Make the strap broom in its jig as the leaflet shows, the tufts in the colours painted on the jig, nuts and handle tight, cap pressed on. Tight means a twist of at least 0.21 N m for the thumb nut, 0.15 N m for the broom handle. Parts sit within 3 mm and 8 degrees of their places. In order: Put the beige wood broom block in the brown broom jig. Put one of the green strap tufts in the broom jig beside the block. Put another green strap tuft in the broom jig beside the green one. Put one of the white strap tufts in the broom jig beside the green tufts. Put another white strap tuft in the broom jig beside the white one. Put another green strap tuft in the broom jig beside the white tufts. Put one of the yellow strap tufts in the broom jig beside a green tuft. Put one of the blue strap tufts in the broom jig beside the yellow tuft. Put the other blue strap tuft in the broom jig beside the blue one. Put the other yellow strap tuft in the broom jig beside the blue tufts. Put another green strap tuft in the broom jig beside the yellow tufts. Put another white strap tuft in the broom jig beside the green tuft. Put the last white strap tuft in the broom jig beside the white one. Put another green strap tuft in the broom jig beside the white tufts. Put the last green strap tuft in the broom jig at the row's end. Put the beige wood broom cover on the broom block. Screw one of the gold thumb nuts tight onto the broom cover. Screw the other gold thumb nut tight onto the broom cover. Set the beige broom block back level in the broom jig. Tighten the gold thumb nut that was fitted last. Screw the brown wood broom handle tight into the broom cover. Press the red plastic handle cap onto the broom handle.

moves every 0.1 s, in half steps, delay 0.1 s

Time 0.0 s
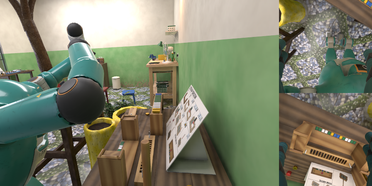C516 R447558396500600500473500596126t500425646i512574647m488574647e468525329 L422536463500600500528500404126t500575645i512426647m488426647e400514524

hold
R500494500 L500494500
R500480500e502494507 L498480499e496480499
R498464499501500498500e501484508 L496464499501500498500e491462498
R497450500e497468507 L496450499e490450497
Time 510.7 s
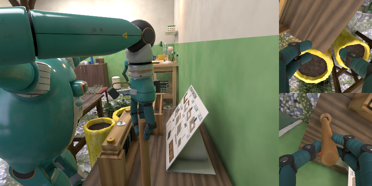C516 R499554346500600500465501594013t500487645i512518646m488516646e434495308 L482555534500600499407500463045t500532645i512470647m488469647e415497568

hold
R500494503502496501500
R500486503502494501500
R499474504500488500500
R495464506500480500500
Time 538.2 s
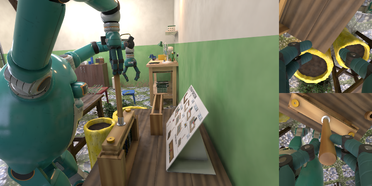C516 R474523415500600499536499407013t500485644i512515646m488515646e457465343 L482555534500600499407500463045t500532645i512470647m488469647e416498569

R500498500
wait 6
Rt500512495i500491497m500490496
Rt500499500i500499500m500499500
Rt500498500i500501500m500501500
Rt500498500i500503500m500503500
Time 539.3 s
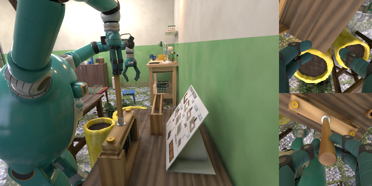C516 R474522415500600499535499406017t500482645i512517646m488517647e457465342 L482555534500600499407500463045t500532645i512470647m488469647e416498569

R499498502t500497500i500504500m500504500
Rt500492500i500508500m500508500
Rt500485501i500516500m500516500
Ri500513500m500513500
Rt500491500
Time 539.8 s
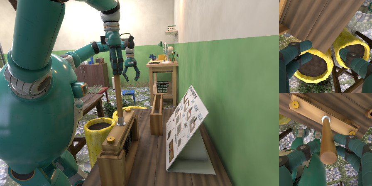C516 R474522415500600499535499406038t500472645i512527646m488528647e457465342 L482555534500600499407500463045t500532645i512470647m488469647e416499569

Rm500503500
hold
Rt500499500
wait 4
R500502500
hold
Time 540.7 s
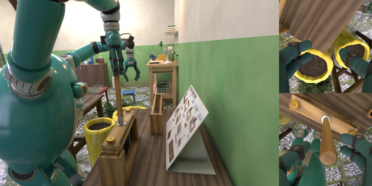C516 R474522415500600499535499406050t500466645i512533646m488533647e457465342 L482555534500600499407500463045t500532645i512470647m488469647e416499569

hold
hold
R501500498500482500500
R500500497500460500500
R497500497500438500500
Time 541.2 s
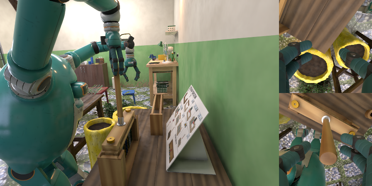C516 R474522415500600499543499410050t500466645i512533646m488533647e458466342 L482555534500600499407500463045t500532645i512470647m488469647e416499569

R497500497500422500500
R497502497500414500500
R498502496500412500500
R500500497502412501500e508512496
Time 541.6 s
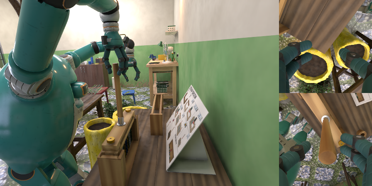C516 R473523414500600499585499448050t500466645i512533646m488533647e461470341 L482555534500600499407500463045t500532645i512470647m488469647e416499569

R500500497500412500500
R500500497500412500500
R501502496499412502500
R503500497499410502500e508512499
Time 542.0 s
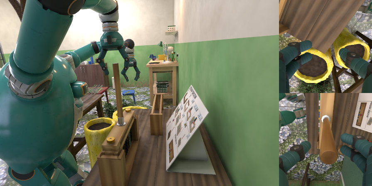C516 R473523413500600500599500511050t500466645i512533646m488533647e463473340 L482555534500600499407500463045t500532645i512470647m488469647e416498569

R501500498500410500500
R501500498500412500500
R501500498500412500500
R503500497499412502500e510510500
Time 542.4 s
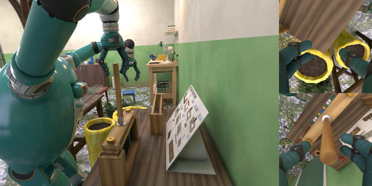C516 R474523413500600500572500570050t500466645i512533646m488533647e465476340 L482555534500600499407500463045t500532645i512470647m488469647e416498569

R503500497499412502500
R503500500500410500500
R503504500499412502500
R503500500500412500500e509510502
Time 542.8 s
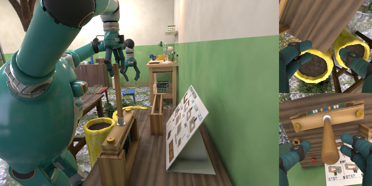C516 R474523413500600499514501599050t500466645i512533646m488533647e467479340 L482556534500600499407500463045t500532645i512470647m488469647e416498568

R503500500500412500500 Le500498500
R502500501500412500500e507510503
R503506503499410502500
R502490504501410498500
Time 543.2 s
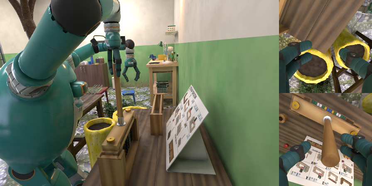C516 R475523413500600499451501587050t500466645i512533646m488533647e469482340 L482556534500600499407500463045t500532645i512470647m488469647e415497568

R502502501499412502500
R502502501500414500500e511512506
R503500503500412500500 Le502504501
R500500503500410500500e511512509
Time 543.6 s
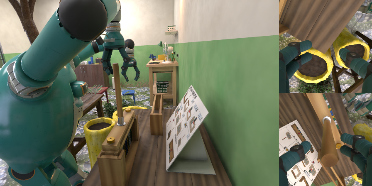C516 R475523413501600500408501540050t500466645i512533646m488533647e472485342 L483555534501600499407500463045t500532645i512470647m488469647e415497568

R499504504499412502500
R499492504500412497500
R500502503500412500500e511514506
R499500502500410500500e500498500
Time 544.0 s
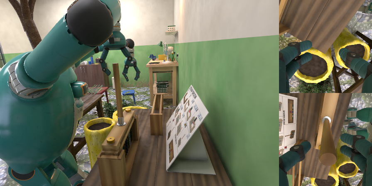C516 R475523414501600500403501475050t500466645i512533646m488533647e475488343 L482555534500600499407500463045t500532645i512470647m488469647e415497568

R499500502500412500500
R496500502500412500500e508510506
R496502502499414502500
R499500502500430500500
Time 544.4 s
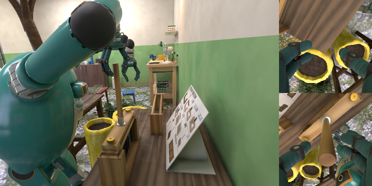C516 R474523414501600500439500421050t500466645i512533646m488533647e476490344 L482555534500600499407500463045t500532645i512470647m488469647e416498568

R500500500500450500500
R500500500500472500500
hold
hold
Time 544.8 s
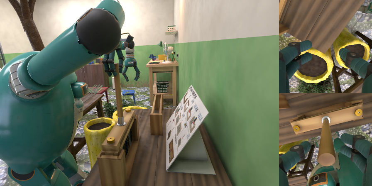C516 R474523414500600500467500406050t500466645i512533646m488533647e477492345 L482555534500600499407500463045t500532645i512470647m488469647e415498568

hold
Rt500505500i500495500m500495500
hold
Rt500505500m500495500
Rt500505500i500495500m500495500
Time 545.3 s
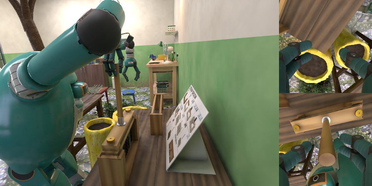C516 R474523414500600500466500406042t500470645i512529646m488530647e477492345 L482555534500600499407500463045t500532645i512470647m488469647e416498568

Rt500505500i500495500m500495500
Rt500505500m500495500
Rt500505500i500495500m500495500
Rt500505500i500495500m500495500
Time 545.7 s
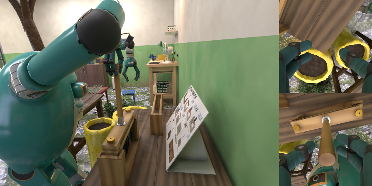C516 R474523414500600500466500406032t500475645i512525646m488524647e477492345 L482555534500600499407500463045t500532645i512470647m488469647e416498568

Rt500505500m500495500
Rt500505500i500495500m500495500
Rt500505500i500496500m500495500
Rt500505500i500496500m500495500
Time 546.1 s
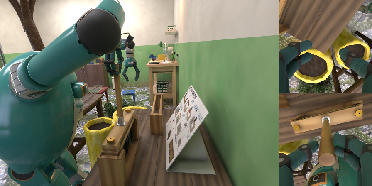C516 R474523414501600500466500406022t500481645i512520646m488519647e477492345 L482555534500600499407500463045t500532645i512470647m488469647e416498568

Rt500499500i500495500m500498500
Rt500499500m500500499
Ri500498500
Rt500512496i500495498m500491497
Rt500520492i500489495m500485495
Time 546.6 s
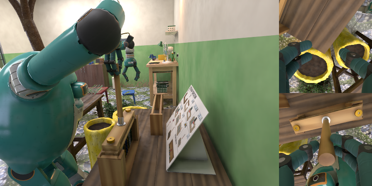C516 R474523414500600500466500406018t500481646i512516647m488518647e477492345 L482555534500600499407500463045t500532645i512470647m488469647e416498568

Rt500518493
Rt500519492i500487495m500485495
R498500499500506500500t500519491m500484494
R498500499500518500500i500487495e493490497
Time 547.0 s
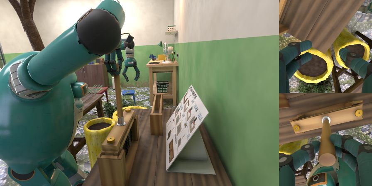C516 R474523414500600500465500406014t500484645i512515646m488516646e477492345 L482555534500600499407500463045t500532645i512470647m488469647e416498568

R500500500500532500500t500520491m500483494 Le500500500
R500500500500546500500t500521490i500486494m500482493
R501500498500556500500t500522489i500484493m500481492e493488497
R500498500500558500500t500525487i500483492m500479491
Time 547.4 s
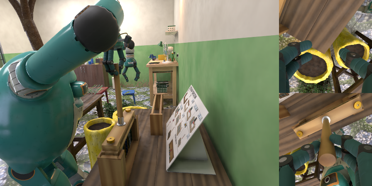C516 R475523414500600500438500422013t500485645i512514646m488516646e476490344 L482555534500600499407500463045t500532645i512470647m488469647e416498568

R498500499500558500500
R498500499500558500500
R500500500500558500500
R500500500500558500500e489484494
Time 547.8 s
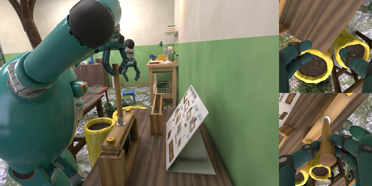C516 R475523414500600500411500455013t500485645i512514646m488516646e474487343 L482555534500600499407500463045t500532645i512470647m488469647e415497568

R500500500501558498500
R500500500501556498500
R500500500500556500500
R498500499500558500500
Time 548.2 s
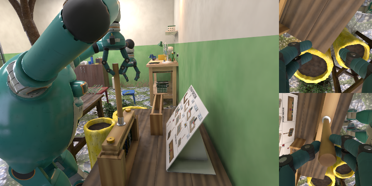C516 R475523414500600500400500496013t500485645i512514646m488516646e472485342 L482555534500600499407500463045t500532645i512470647m488469647e415497568

R498500499500558500500e490486497
R498500499500558500500
R500500500498558499500
R500500500500558500500
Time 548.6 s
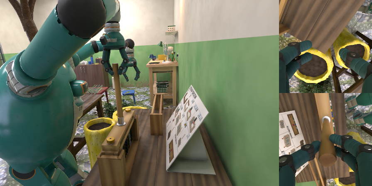C516 R474523414501600499408501538013t500485645i512514646m488516646e471482342 L482555534500600499407500463045t500532645i512470647m488469647e415497568

R498500499500558500500
R498500499500558500500e488486496
R498500499500556500500
R497500500500558500500
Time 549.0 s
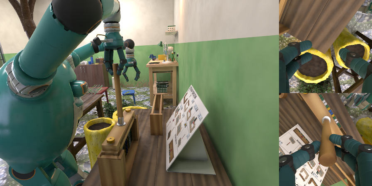C516 R474523414500600499428500570013t500485645i512514646m488516646e469481341 L482556534500600499407500463045t500532645i512470647m488469647e415497568

R498500499498558499500
R498500499498558499500
R498500499500558500500
R498500499500558500500e490488497
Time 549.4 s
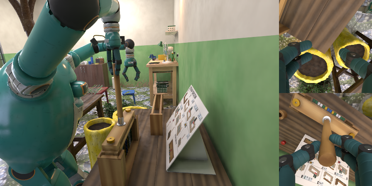C516 R474523413500600499469501595013t500485645i512514646m488516646e468479341 L482555535500600499407500463045t500532645i512470647m488469647e415497568

R498500499500558500500
R497500500500558500500
R497500500500558500500
R500500500500556500500
